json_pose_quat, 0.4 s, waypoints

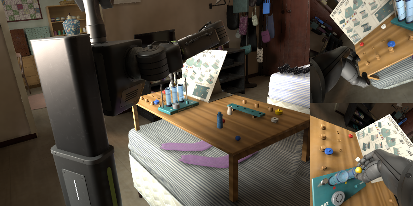R 554 -7 352, 0 0 -100, 96 29 0, 16, tips 13 24 104, 20 53 105, 5 53 105, -8 34 54, -18 33 49. L 541 277 351, 0 0 -100, -94 34 0, 24, tips 13 -14 90, 13 -64 91, 5 -37 62, -8 -34 56, -18 -33 50. Base. Camera -618 -662 698, 79 53 -31, 53 -84 -10
{"right": {"position": [0.554, -0.007, 0.352], "rotation": [0.001, -0.596, -0.803, 0.001], "gripper": 0.016, "thumb": [0.013, 0.024, 0.104], "index": [0.020, 0.053, 0.105], "middle": [0.005, 0.053, 0.105], "ring": [-0.008, 0.034, 0.054], "little": [-0.018, 0.033, 0.049]}, "left": {"position": [0.541, 0.277, 0.351], "rotation": [0.001, 0.575, -0.818, 0.000], "gripper": 0.024, "thumb": [0.013, -0.014, 0.090], "index": [0.013, -0.064, 0.091], "middle": [0.005, -0.037, 0.062], "ring": [-0.008, -0.034, 0.056], "little": [-0.018, -0.033, 0.050]}, "base": [0.000, 0.000, 0.000]}

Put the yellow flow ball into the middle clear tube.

{"right": {"position": [0.554, -0.008, 0.352], "gripper": 0.017, "thumb": [0.013, 0.023, 0.104], "ring": [-0.008, 0.034, 0.053]}, "left": {"thumb": [0.013, -0.014, 0.091]}}
